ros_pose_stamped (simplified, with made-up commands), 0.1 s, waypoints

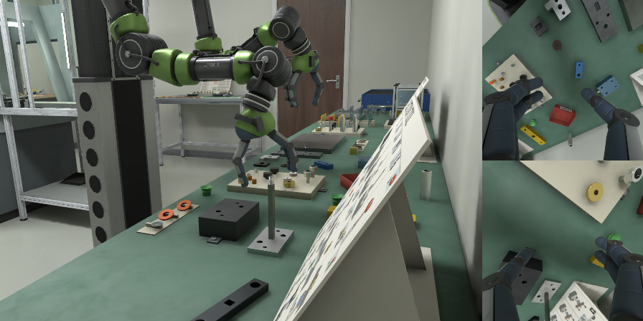R 578 -155 83, 21 12 -97, 65 72 23, 99, tips 0 -58 146, 12 57 147, -12 57 147. L 502 201 214, 0 0 -100, 50 86 0, 58, tips 0 38 145, 12 -38 146, -12 -38 146. Base. Camera 1011 -900 313, -55 81 -23, 83 56 -3
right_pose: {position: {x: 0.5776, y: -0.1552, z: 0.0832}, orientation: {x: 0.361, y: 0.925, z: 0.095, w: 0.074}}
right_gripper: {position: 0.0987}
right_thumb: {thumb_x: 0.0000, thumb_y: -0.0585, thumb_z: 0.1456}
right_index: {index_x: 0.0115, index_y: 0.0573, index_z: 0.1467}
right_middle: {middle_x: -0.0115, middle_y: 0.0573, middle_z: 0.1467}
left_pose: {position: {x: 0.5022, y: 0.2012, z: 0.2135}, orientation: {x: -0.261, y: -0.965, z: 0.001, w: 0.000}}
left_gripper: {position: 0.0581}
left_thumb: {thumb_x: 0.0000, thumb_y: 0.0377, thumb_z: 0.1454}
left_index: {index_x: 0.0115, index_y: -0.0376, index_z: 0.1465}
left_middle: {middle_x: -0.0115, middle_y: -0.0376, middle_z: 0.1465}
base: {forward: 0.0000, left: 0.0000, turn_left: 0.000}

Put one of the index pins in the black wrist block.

right_pose: {position: {x: 0.5372, y: -0.1145, z: 0.0791}, orientation: {x: 0.049, y: 0.998, z: 0.048, w: 0.004}}
right_gripper: {position: 0.0654}
right_thumb: {thumb_x: 0.0000, thumb_y: -0.0406, thumb_z: 0.1458}
right_index: {index_x: 0.0115, index_y: 0.0394, index_z: 0.1468}
right_middle: {middle_x: -0.0115, middle_y: 0.0394, middle_z: 0.1468}
left_pose: {position: {x: 0.5016, y: 0.2005, z: 0.2145}, orientation: {x: -0.257, y: -0.966, z: -0.001, w: 0.001}}
left_gripper: {position: 0.0598}
left_thumb: {thumb_x: 0.0000, thumb_y: 0.0387, thumb_z: 0.1453}
left_index: {index_x: 0.0115, index_y: -0.0380, index_z: 0.1464}
left_middle: {middle_x: -0.0115, middle_y: -0.0380, middle_z: 0.1464}
